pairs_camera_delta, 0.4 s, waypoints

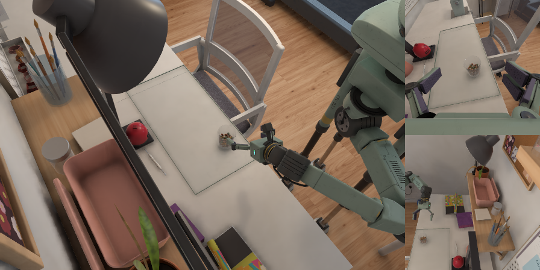R 142 3 1096, -42 -32 85, 90 -23 36, 120. Camera 1086, 3 -55 -84

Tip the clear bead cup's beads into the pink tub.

position x=-17 y=+27 z=+71 rotation rx=+14.4 ry=-2.9 rz=-7.8
